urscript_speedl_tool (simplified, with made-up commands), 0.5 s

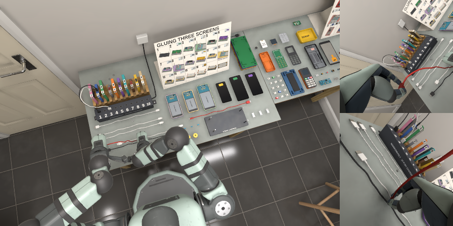R -120 1226 182, 9 100 2, -28 0 96, 0, tips 13 31 104, 13 48 106, 5 38 53, -8 35 47. L -255 950 118, -13 99 -4, 28 0 -96, 6, tips 13 -26 104, 13 -50 105, 6 -38 53, -9 -36 47. Base. Camera 1253, 2 96 26, 100 -2 0

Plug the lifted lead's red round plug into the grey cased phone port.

right: speedl(in_tool([-0.009, -0.002, 0.004, -0.06, 0.00, 0.00]), a=5)
right: rq_move(255)
right: set_thumb([0.000, 0.000, 0.000])
right: set_index([0.000, 0.000, 0.000])
right: set_middle([0.000, 0.000, 0.000])
right: set_ring([0.000, 0.002, -0.002])
left: speedl(in_tool([0.000, 0.000, 0.000, 0.00, 0.00, 0.00]), a=5)
left: rq_move(255)
left: set_thumb([0.000, 0.000, 0.000])
left: set_index([0.000, 0.000, 0.000])
left: set_middle([0.000, 0.000, 0.000])
left: set_ring([0.000, 0.000, 0.000])
set_base([0.000, 0.000, 0.000])
